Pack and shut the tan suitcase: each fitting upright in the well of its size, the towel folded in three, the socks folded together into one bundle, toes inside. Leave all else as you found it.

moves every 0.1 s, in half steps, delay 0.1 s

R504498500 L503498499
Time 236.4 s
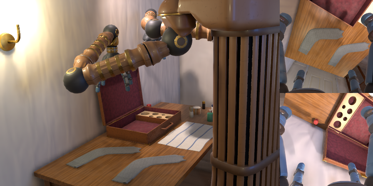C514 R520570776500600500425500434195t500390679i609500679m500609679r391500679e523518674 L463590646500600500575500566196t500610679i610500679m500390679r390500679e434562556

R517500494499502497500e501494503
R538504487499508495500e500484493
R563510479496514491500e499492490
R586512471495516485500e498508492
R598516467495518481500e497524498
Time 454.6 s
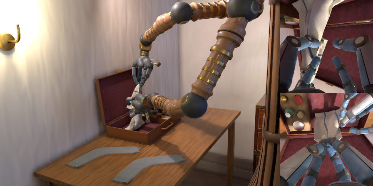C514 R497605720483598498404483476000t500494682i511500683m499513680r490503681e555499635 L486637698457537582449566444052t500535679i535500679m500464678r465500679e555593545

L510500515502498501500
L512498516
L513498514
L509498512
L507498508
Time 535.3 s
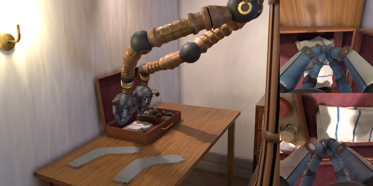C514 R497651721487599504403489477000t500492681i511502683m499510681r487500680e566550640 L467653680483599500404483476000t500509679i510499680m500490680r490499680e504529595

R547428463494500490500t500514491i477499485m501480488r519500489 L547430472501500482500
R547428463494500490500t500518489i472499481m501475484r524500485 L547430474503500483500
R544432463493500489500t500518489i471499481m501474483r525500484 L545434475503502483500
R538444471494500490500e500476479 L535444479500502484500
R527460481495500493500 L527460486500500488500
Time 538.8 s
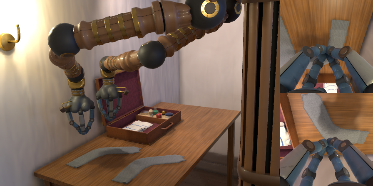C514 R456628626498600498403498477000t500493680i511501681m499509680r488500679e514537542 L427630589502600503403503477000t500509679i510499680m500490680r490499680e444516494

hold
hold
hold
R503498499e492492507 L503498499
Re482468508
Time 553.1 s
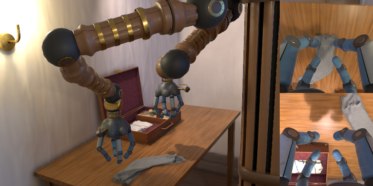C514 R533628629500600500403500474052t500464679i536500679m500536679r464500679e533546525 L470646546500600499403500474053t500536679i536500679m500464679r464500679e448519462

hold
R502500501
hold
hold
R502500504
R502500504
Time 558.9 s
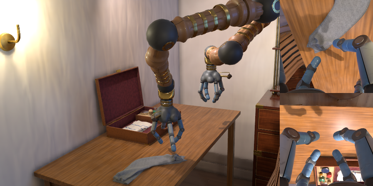C514 R604628693500600500403500475052t500464679i536500679m500536679r464500679e603546590 L529651595501600500400500491050t500535679i644500660m500465679r355500659e522517513

L505556496500498500500e518562492
L501574491502498501500e531584479
L498572492e526572492
L499558495
L503540499r498500498
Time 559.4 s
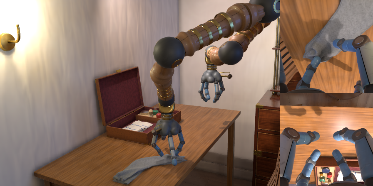C514 R604628693500600500403500475052t500464679i536500679m500536679r464500679e603546590 L529668593501600500401501490050t500535679i644500660m500465679r355500659e527533511

L504526500
L503512502
L504506500
Lt500501501m500499501
hold
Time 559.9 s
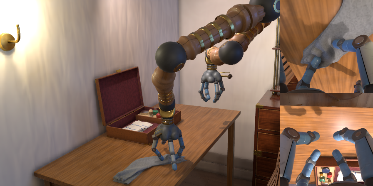C514 R605628693500600500403500475052t500464679i536500679m500536679r464500679e603546590 L529673593500600500401500490048t500534678i644500660m500466678r356500659e528537512

Lt500499501i502500498m500501501r498500498
Lt500496501m500503501
hold
Lt500495500m500504500
Lt500495500m500504500
Lt500495500m500504500
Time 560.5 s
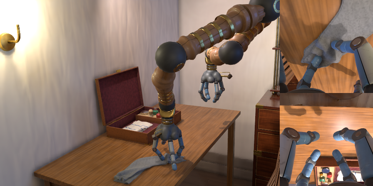C514 R604628693500600500403500475052t500464679i536500679m500536679r464500679e603546590 L529673593500600500401500490040t500529679i643500661m500470678r357500660e528537512

Lt500496501m500503501
Lt500496501m500503501
Lt500501501m500503501
Lm500504500
Lt500503500m500504500
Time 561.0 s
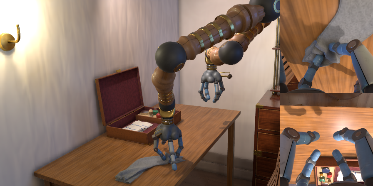C514 R604628693500600500403500475052t500464679i536500679m500536679r464500679e603546590 L529673593500600500401500490027t500522679i643500661m500475678r357500660e528537512

Lm500504501
Lm500503501
Lm500503501
Lm500504501
hold
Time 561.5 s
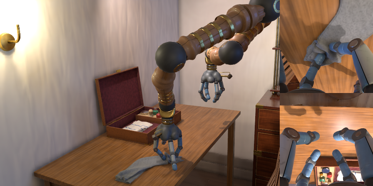C514 R604628693500600500403500475052t500464679i536500679m500536679r464500679e603546590 L529673593500600500401500490022t500523678i643500661m500482678r357500660e528537512

Lm500504501
Lm500504501
L501504498m500501501
L498494499499498497500t500494498i502500498m500508495r499500499e510510487
L497480498501498494500t500486493i498500501m500519487r502500502e516510472
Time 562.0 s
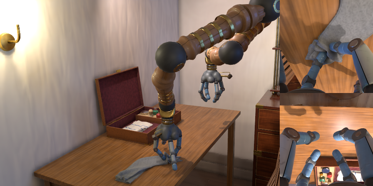C514 R604628693500600500403500475052t500464679i536500679m500536679r464500679e603546590 L529673593500600500401500490015t500524678i643500661m500489678r357500660e528537512

L489462496504500489500t500481490i494500504m500526481r506500505e509490473
L481450493504500486500t500486492i493500505m500519486r508500506
L470450492505500484500i496500503m500519486r508500506
L466458492505500484500i499500501r506500504
L467468493504500489500i501500500r502500501
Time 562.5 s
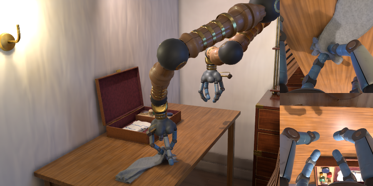C514 R604628693500600500403500475052t500464679i536500679m500536679r464500679e603546590 L524663592511599503401511489002t500517676i630500671m500496674r368500669e529533506

L476480493503500490500
L489490496r497500498
L498496499i497500502
Li495500503r496500497
Li496500502
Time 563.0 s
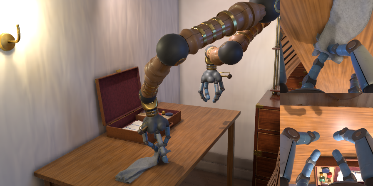C514 R604628693500600500403500475052t500464679i536500679m500536679r464500679e603546590 L519659590518598506402519490002t500517676i629500671m500496674r374500673e529529504

hold
Li497500501
L503500499i496500502
Li495500502
L503498499i495500502
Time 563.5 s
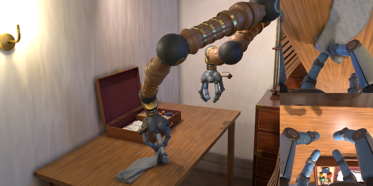C514 R604628693500600500403500475052t500464679i536500679m500536679r464500679e603546590 L519659590518598506402519490002t500517676i623500674m500496674r377500675e529529504

Li495500502
Li496500502
hold
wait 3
L485486494500500496500
L464478486502500492500
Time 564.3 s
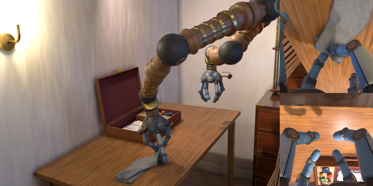C514 R604628693500600500403500475052t500464679i536500679m500536679r464500679e603546590 L519658590519598506402519490002t500517676i615500677m500496674r377500675e529529504

L447484483504500489500
L441496482506500485500
L438510483505500484500
L441522482504500486500
L452536486
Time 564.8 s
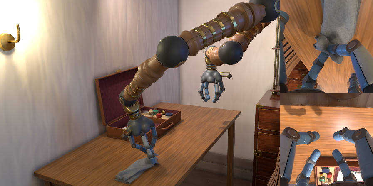C514 R604628693500600500403500475052t500464679i536500679m500536679r464500679e603546590 L503658585531595510406532491002t500517676i615500677m500496674r377500675e529531505

L463546488
L479542492
L492532498
L500516500
hold
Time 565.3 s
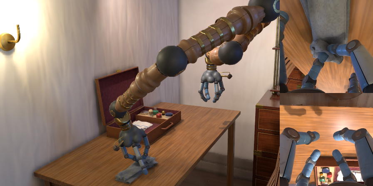C514 R604628693500600500403500475052t500464679i536500679m500536679r464500679e603546590 L496668582533594511406534491002t500517676i615500677m500496674r377500675e529540512

Lr494500496
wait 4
L502498501
hold
hold
L514490504
L530480508
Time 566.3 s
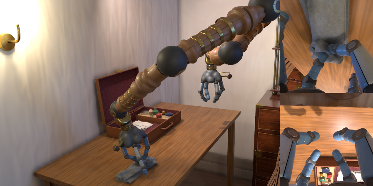C514 R604628693500600500403500475052t500464679i536500679m500536679r464500679e603546590 L495668582533594510406534491002t500517676i615500677m500496674r376500674e529540512

L543470513
L553466517
L561474522e505490480
L565484524499500502500e506498485
L567496525e503500495
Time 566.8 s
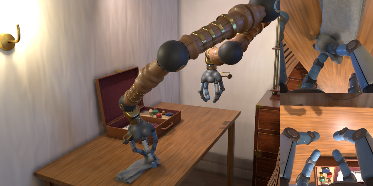C514 R604628693500600500403500475052t500464679i536500679m500536679r464500679e603546590 L507662586532594510406533491002t500517676i615500677m500496674r376500674e530535506

L565506524498500503500e502504501
L560516521497500510500e499506506
L548522516495500516500
L533530510493500524500
L522536506491500527500
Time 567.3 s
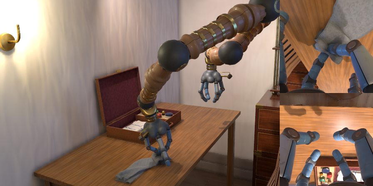C514 R604628693500600500403500475052t500464679i536500679m500536679r464500679e603546590 L523665592524597507404525490002t500517676i615500677m500496674r376500674e530535506

L517530503493500524500
L512520503494500518500
L505508503497500510500
L502502501
hold
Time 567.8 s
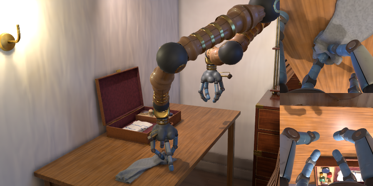C514 R604628693500600500403500475052t500464679i536500679m500536679r464500679e603546590 L526672593506600502401506489002t500517676i615500677m501496674r376500674e529537510

hold
L506500501499500502500i501500499
L509500501500500504500t500494496i508500496m499508493
L513500501500500504500t500507500i519500489m499486501r488500492
L513500501498500503500t500516503i522500486m500471505r482500487
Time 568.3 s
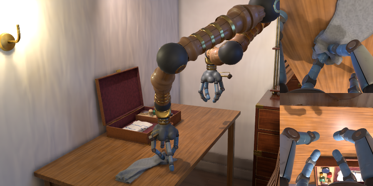C514 R604628693500600500403500475052t500464679i536500679m500536679r464500679e603546590 L526672593504600502401504489003t500517675i620500675m500495673r376500674e529538510

L512500503498500503500t500518504i516500489m500469506r483500488
L514498504500500504500t500516504i512500492m500480504r490500492
L512500503t500512503i507500495m500492501
L509500501499500502500t500509502i505500496m500499500r494500495
L509488501t500507502i502500498
